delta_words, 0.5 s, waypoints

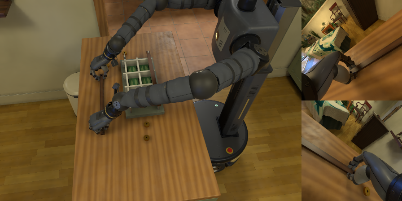R -256 915 858, 0 100 0, -99 0 -13, 12, tips 15 32 124, 24 59 126, 6 59 125, -10 42 56, -22 42 51. L -215 914 555, 0 100 0, 99 0 13, 12, tips 16 -31 124, 24 -58 125, 7 -58 125, -10 -43 56, -22 -42 51. Base. Camera 930, 0 79 61, 100 0 0

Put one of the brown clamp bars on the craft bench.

R right 1 up 3 tipaway 0 open 4t500497500i499502500m500502500r500499500l501500500 L left 1 up 3 tipaway 0 open 4t500503500i500498500m500498500r500500500l501500501 B500500500
